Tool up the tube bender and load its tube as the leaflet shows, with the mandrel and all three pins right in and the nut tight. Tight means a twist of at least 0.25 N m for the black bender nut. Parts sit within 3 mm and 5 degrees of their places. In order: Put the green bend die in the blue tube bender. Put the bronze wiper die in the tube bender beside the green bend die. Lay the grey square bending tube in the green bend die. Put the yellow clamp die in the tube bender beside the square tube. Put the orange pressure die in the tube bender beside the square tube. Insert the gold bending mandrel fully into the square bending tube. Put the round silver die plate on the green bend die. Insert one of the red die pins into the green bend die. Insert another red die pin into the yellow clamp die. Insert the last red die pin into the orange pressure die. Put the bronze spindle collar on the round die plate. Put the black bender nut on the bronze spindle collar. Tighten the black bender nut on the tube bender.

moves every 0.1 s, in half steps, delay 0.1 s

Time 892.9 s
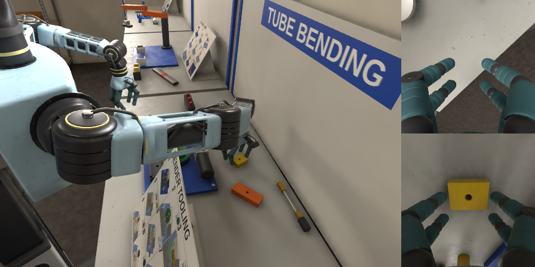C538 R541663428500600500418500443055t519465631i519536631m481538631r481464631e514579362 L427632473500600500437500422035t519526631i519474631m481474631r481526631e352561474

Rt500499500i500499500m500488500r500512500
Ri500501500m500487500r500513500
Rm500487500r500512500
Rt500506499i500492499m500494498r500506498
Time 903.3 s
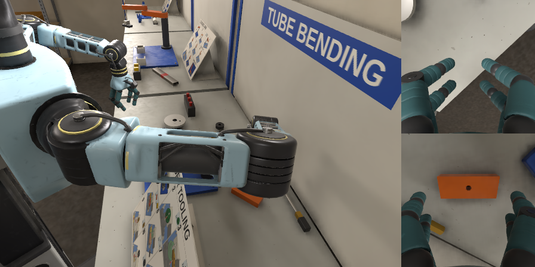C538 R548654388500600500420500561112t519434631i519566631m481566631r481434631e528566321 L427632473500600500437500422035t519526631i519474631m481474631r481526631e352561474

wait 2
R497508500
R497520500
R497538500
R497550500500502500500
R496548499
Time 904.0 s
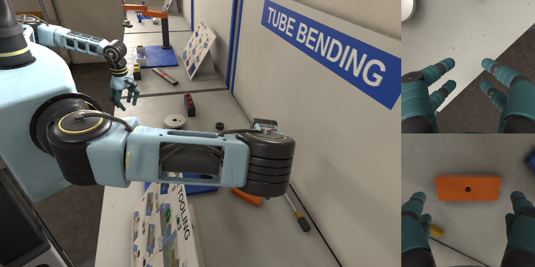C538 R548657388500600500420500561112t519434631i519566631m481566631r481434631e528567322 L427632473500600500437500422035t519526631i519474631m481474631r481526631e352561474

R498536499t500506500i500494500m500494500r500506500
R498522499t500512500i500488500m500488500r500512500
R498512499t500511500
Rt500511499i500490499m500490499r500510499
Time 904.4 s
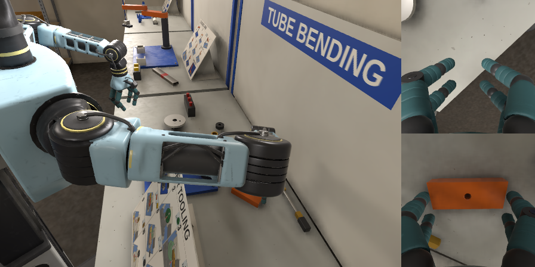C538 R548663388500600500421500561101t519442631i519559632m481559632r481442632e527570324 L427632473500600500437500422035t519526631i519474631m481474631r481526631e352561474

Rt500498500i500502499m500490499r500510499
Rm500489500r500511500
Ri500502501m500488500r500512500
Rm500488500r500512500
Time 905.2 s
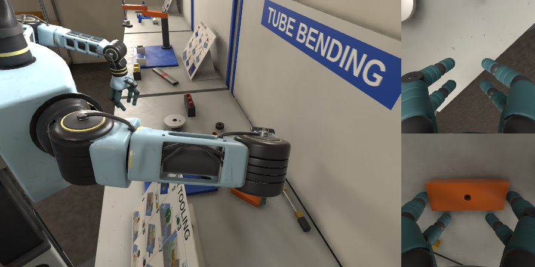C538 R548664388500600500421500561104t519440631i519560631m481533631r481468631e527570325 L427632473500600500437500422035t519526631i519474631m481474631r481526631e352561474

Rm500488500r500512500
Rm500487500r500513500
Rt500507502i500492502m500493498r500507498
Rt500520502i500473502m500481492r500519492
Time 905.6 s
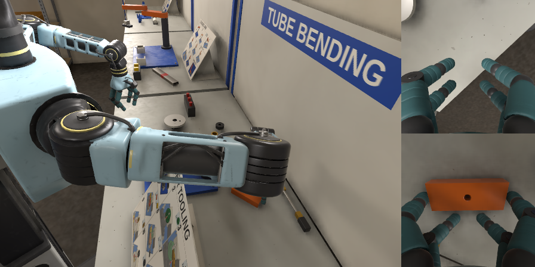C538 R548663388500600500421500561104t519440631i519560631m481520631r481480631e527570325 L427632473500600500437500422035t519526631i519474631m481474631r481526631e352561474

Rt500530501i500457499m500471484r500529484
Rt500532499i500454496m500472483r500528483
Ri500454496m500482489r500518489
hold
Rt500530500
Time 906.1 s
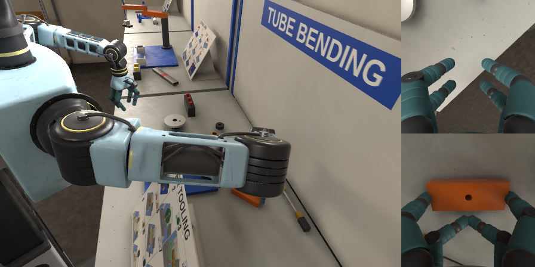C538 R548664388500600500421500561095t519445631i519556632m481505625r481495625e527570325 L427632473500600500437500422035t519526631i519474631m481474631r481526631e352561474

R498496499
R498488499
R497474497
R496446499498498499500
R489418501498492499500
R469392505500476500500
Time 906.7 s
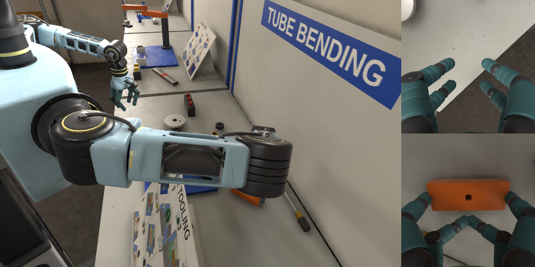C538 R548661388500600500421500561095t519445631i519556632m481505625r481495625e528569323 L427632473500600500437500422035t519526631i519474631m481474631r481526631e352561474

R446386511500458500500e500452479 Le504500501
R416400518500434500500e500458487
R391426523497414500500e500468503
R376454525497402500500e500480521
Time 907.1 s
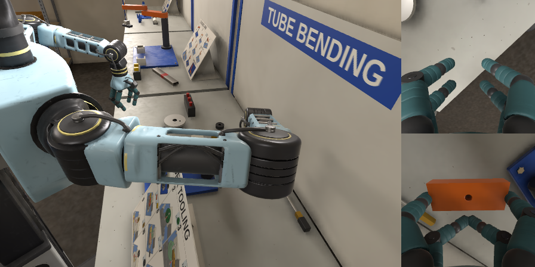C538 R542646390501600501411500546095t519445631i519556632m481505625r481495625e528562319 L427632473500600500437500422035t519526631i519474631m481474631r481526631e352561474

R369476527499396502500e501490533
R367488526499394502500e501492543
R366494528499394502500e501494548
R366496528499394502500e498494564
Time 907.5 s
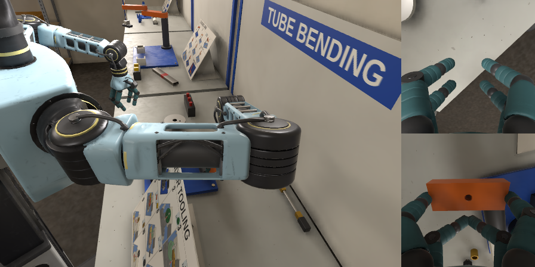C538 R523641394501600500400501495095t519445631i519556632m481505625r481495625e528560322 L427632473500600500437500422035t519526631i519474631m481474631r481526631e352561474

R366496528499394502500e497494568
R366494528500394500500e492498577
R367494526500394500500e488498582
R367496526500394500500e483500588
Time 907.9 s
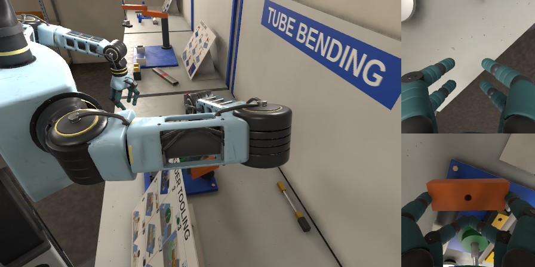C538 R505641398501600500415501447095t519445631i519556632m481505625r481495625e527559332 L427632473500600500437500422035t519526631i519474631m481474631r481526631e352561474

R367496526499394502500e476502596
R367496526499394502500e470500600
R369496525499396502500e463502602 Le506492500
R374502524500400500500e455506599 Le504492501
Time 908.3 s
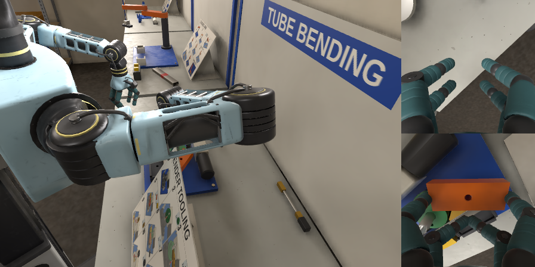C538 R482641404501600500464500407095t519445631i519556632m481505625r481495625e524559346 L427632473500600500437500422035t519526631i519474631m481474631r481526631e352561474

R388510520502412501500e452512590
R419518515502436501500
R452522507502462501500
R479516500
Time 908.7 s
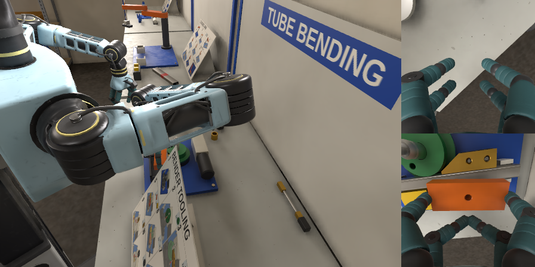C538 R464643408500600500512500401095t519445631i519556632m481505625r481495625e518560361 L427632473500600500437500422035t519526631i519474631m481474631r481526631e352561474

hold
hold
hold
hold
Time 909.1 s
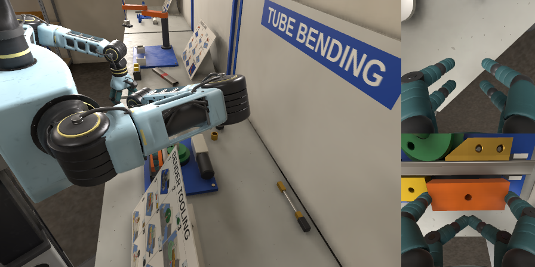C538 R461645408499600500520500402095t519445631i519556632m481505625r481495625e516562363 L427632473500600500437500422035t519526631i519474631m481474631r481526631e352561474

R498498499
R501502498500500497500
R501506498
R500510497
R500510497
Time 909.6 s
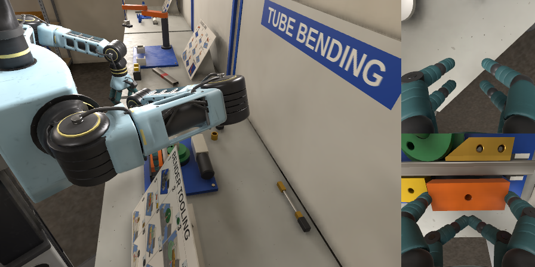C538 R461646408500600500520500402095t519445631i519556632m481505625r481495625e516562363 L427632473500600500437500422035t519526631i519474631m481474631r481526631e352561474

R498512496
R500512497
R500512497
R500510497
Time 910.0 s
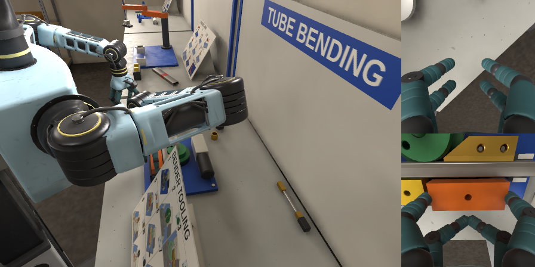C538 R461649408500600500520500402095t519445631i519556632m481505625r481495625e516564364 L427632473500600500437500422035t519526631i519474631m481474631r481526631e352561474

R500510497500500497500
R500510497
R500512497
R500508497
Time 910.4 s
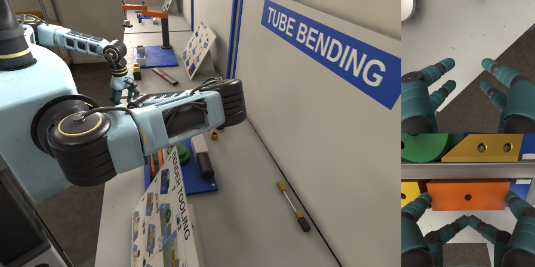C538 R461651408501600500520499402095t519445631i519556632m481505625r481495625e515565364 L427632473500600500437500422035t519526631i519474631m481474631r481526631e352561474

R500504497
hold
hold
R501502496t500515502i500477502m500491495r500509495
R501498493t500501500i500501500m500501500r500501500
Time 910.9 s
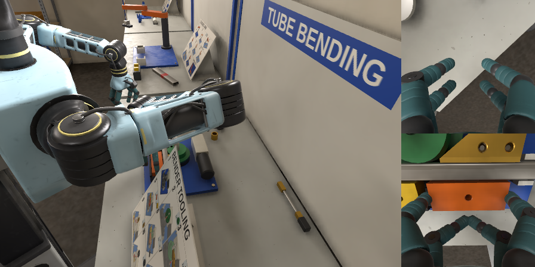C538 R461653408501600500520499402096t519445631i519556632m481505625r481495625e515566365 L427632473500600500437500422035t519526631i519474631m481474631r481526631e352561474

R501490493t500498500i500502500m500502500r500498500
R504476493t500496500i500504500m500504500r500496500
R515452489500506500500t500491501i500507501m500517503r500482503
R534436482500514500500i500506500m500538505r500462505
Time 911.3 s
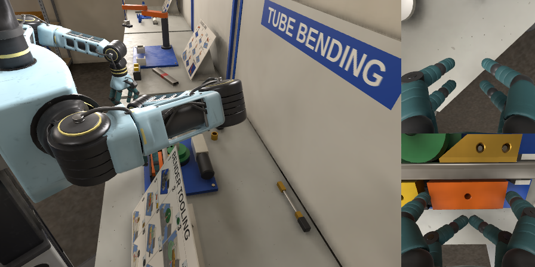C538 R462651408501600500520499402103t519441631i519560632m481509626r481492626e515565364 L427632473500600500437500422035t519526631i519474631m481474631r481526631e352561474

R571442466500528500500t500492500m500544505r500457505
R608462450500542500500t500498500m500535502r500464502
R635484437500552500500t500502500
R649494430500560500500t500506500i500497499m500509499e545484357
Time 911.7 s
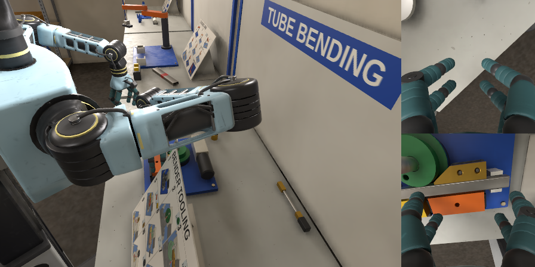C538 R470643404501600500509500400112t519432631i519565632m481549632r481452632e521560355 L427632473500600500437500422035t519526631i519474631m481474631r481526631e352561474

R653498428500562500500t500508499i500494499m500504499r500495499
R655498427500562500500t500504500i500496500m500500499r500500499
R655500427500562500500t500504500i500495500
R655500427498562499500t500503501i500496501m500496501r500504501
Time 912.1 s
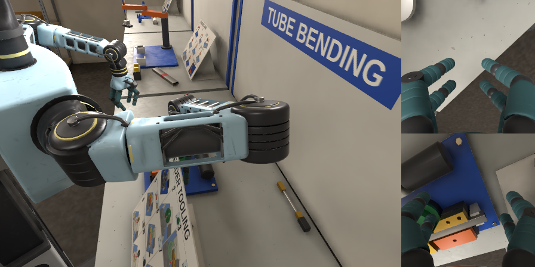C538 R496642392500600500473500404104t519440631i519560631m481557631r481443631e527558332 L427632473500600500437500422035t519526631i519474631m481474631r481526631e352561474

R656502425498562499500t500512502i500483503m500483503r500517503
R657502427498562499500t500504500i500496500m500497500r500503500e485504403
R657500427498562499500t500502499i500499499e483504415
R656500428500562497500t500499499i500501499m500501499r500499499e483504433
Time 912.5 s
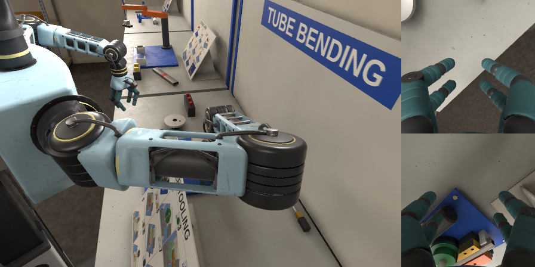C538 R517642383500600500447500415086t519448633i519550633m481548633r481452633e527559312 L427632473500600500437500422035t519526631i519474631m481474631r481526631e352561474

R656498428500562497500t500508500i500488500m500486500r500514500e486508449
R655500427500562497500t500502500i500498500m500497500r500503500e489506464
R657500427498562499500t500498499i500503499m500505499r500495499
R657502427498562499500
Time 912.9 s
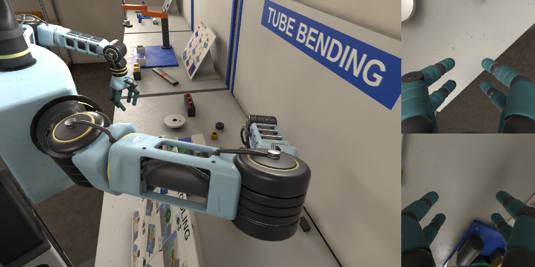C538 R544642371500600500420500440081t519451632i519547632m481545632r481455632e524560302 L427632473500600500437500422035t519526631i519474631m481474631r481526631e352561474

R653508428498560499500
R644518433500558497500
R616544444500546497500
R585564459500534497500
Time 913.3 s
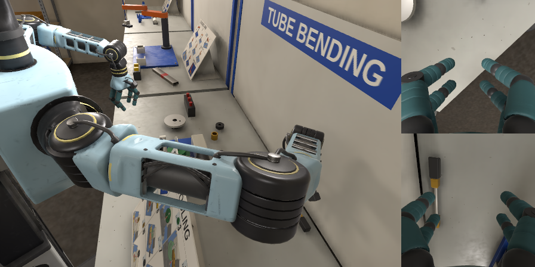C538 R567644360499600500405499469090t519447631i519553631m481552631r481448631e524561302 L427632473500600500437500422035t519526631i519474631m481474631r481526631e352561474

R549566476
R524554487500510497500
R508534494
hold
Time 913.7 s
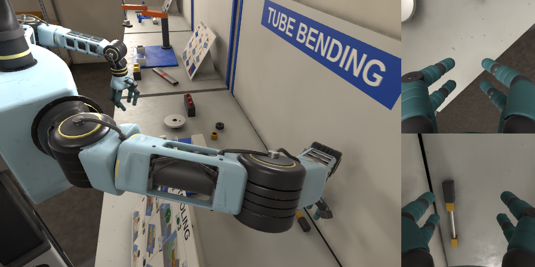C538 R575654356499600500402499479090t519447631i519553631m481552631r481447631e526565308 L427632473500600500437500422035t519526631i519474631m481474631r481526631e352561474

hold
hold
hold
R500508497
R503520497500500497500
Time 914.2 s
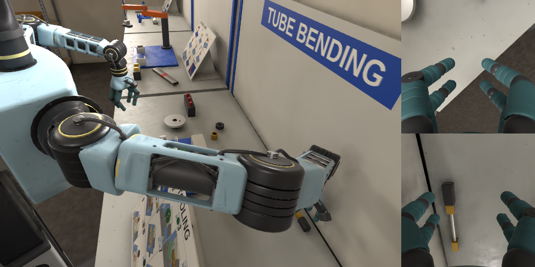C538 R576655356500600500402500480090t519447631i519553631m481552631r481447631e526566308 L427632473500600500437500422035t519526631i519474631m481474631r481526631e352561474

R504538495
R503552497
R500548497
R498538499t500505500i500496500m500496500r500504500
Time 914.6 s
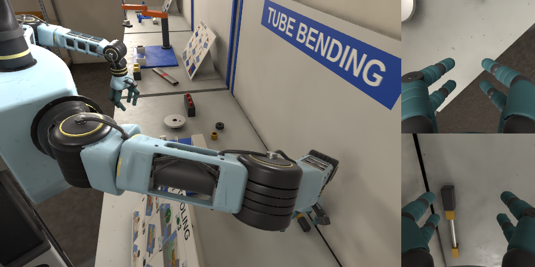C538 R576660356500600500402500480090t519447631i519553631m481552631r481447631e526568310 L427632473500600500437500422035t519526631i519474631m481474631r481526631e352561474

R497522497500504500500t500508501i500490501m500489501r500511501
R496510499501506498500t500505500i500496500m500495500r500505500e502498510
R494502500500512500500t500501500i500496500m500495500r500505500e502496510
R493500502500514500500t500498500i500492500m500491500r500509500
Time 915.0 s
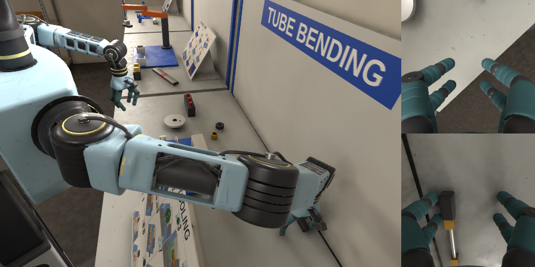C538 R576665355500600500402500481078t519453631i519547632m481546631r481454631e526571312 L427632473500600500437500422035t519526631i519474631m481474631r481526631e352561474

R495498503500516500500i500489500m500489500r500500499
R496498502500516500500i500489500m500488500r500498500
R499498502501516498500i500489500m500488500
R499498502500516500500i500488499m500488500
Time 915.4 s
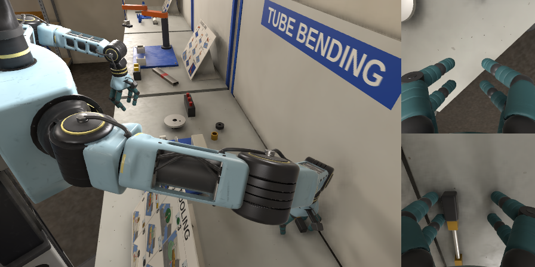C538 R576665356500600500401500489070t519451631i519538632m481536631r481456631e526570313 L427632473500600500437500422035t519526631i519474631m481474631r481526631e352561474

R499498502500514500500i500488500m500489500
R499498502500512500500i500494500m500494500
Ri500495500m500496500
R498498499t500507500i500491497m500491497r500510500
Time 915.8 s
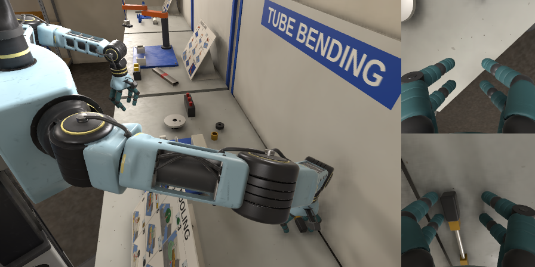C538 R576665356500600500400500497058t519451631i519525631m481524631r481454631e526570313 L427632473500600500437500422035t519526631i519474631m481474631r481526631e352561474

Rt500505500i500497500m500499500r500504500
Rt500512500r500511500
Rt500512500i500502501m500503501r500512500
Rt500512500r500512500
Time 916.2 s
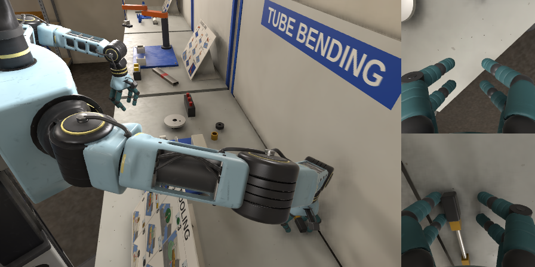C538 R576665356501600500400501498047t519458631i519521631m481521631r481460631e526570313 L427632473500600500437500422035t519526631i519474631m481474631r481526631e352561474

Rt500512500r500512500
Rt500512500r500506500
Rt500505500r500506500
R494498498t500502499i500497499m500497499r500504499
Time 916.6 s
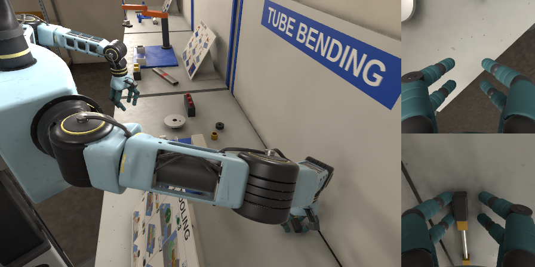C538 R576665356501600500400501498032t519473631i519522631m481522631r481473632e526570313 L427632473500600500437500422035t519526631i519474631m481474631r481526631e352561474

R490498497500498500500t500511496i500484494m500484494r500518494
R487498494t500518494i500473489m500474489r500528489
R485498493500496500500t500515495m500477490r500523490
R495498493t500495503i500510503m500510503r500495502
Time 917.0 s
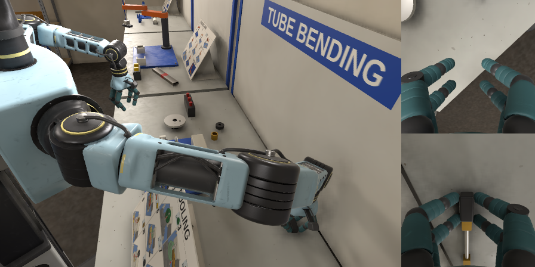C538 R575665356501600500400500498015t519482629i519514629m481514628r481483629e526569312 L427632473500600500437500422035t519526631i519474631m481474631r481526631e352561474

R505498497t500494503i500512503m500512503r500494502
R517498499t500494503i500513503m500513503r500493502
R521500503t500498500i500506501m500506501r500496501
R517498501i500500499m500500501r500499500
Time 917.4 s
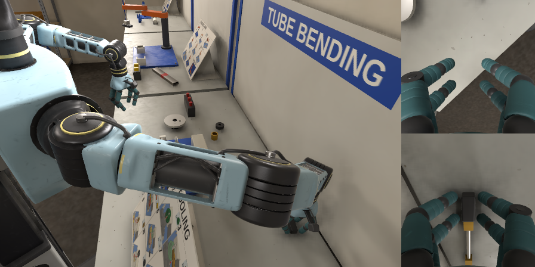C538 R575665355500600500400500496030t519477632i519523631m481523631r481478631e526570312 L427632473500600500437500422035t519526631i519474631m481474631r481526631e352561474

Ri500497500m500498500r500501500
Rt500501500i500498500
Rm500498499
Ri500499500
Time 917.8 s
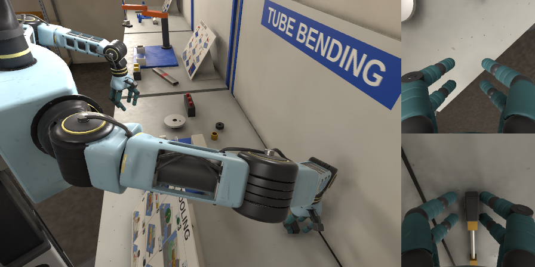C538 R578665356500600500400500497029t519478631i519523631m481524632r481477631e527570314 L427632473500600500437500422035t519526631i519474631m481474631r481526631e352561474

hold
hold
R495500496500496500500m500499500
R492500494502492501500t500506500i500494500m500494500r500505500
R492500494502492501500m500489500
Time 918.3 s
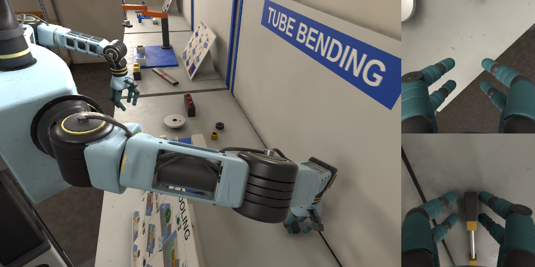C538 R578665356500600500400500496028t519478631i519522631m481523631r481478631e527570314 L427632473500600500437500422035t519526631i519474631m481474631r481526631e352561474

R493498496t500506500i500494500m500495500r500506500
Rt500506500i500494500m500494500r500506500
R498498499500498500500t500500499i500499500m500500499r500506500
R498498499t500506498i500491497m500490497r500508497
